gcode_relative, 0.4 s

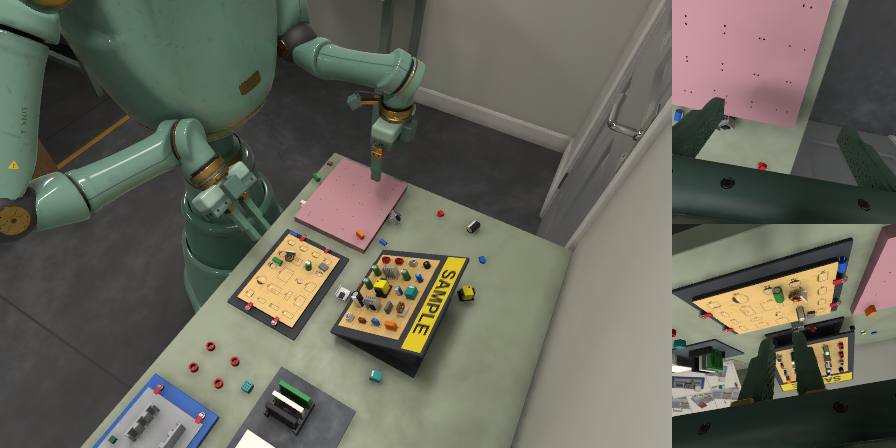R 265 -172 901, 71 -3 -71, 4 100 0, 18. L 389 134 897, 0 0 -100, 0 100 0, 110. Base. Camera 650 -555 1585, -30 54 -79, 86 51 1

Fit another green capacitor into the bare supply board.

T1 G91 G1 X6.2 Y0.0 Z-20.9
